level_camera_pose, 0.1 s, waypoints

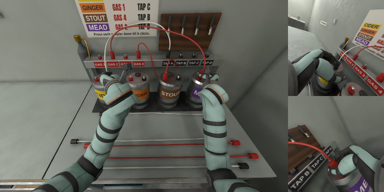R 289 305 459, -26 23 94, 97 3 26, 16, tips 14 23 105, 18 51 106, 4 52 105. L -124 255 381, 19 34 92, 98 0 -21, 37, tips 12 -14 104, 18 -64 105, 3 -64 106. Base. Head 0 32. Camera 534, -1 71 70, 100 1 0
R572576365474523594597503526016t500500500i500500500m500500500 L469564345519534592598500479037t500500500i500500500m500500500 B500500500 E500500

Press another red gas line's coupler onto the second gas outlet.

R573576365474523594597504526001t501518495i499487496m500496498 L469563345519534592598500479037 E500501
